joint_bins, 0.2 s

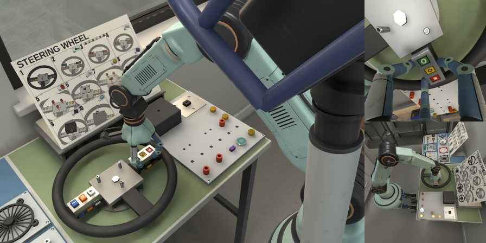R joints -11 28 100 -3 46 77, 472 92 70, -3 -1 -100, 43 -90 0, 47, tips 0 -30 147, 31 17 147, -26 14 146. Torso joints 255. Base. Camera -85 494 823, 51 -53 -68, -75 -66 -5

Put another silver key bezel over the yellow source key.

128 129 128 128 128 128 80 128 128 128 129 129 128 128 128 128 128 128 128 128
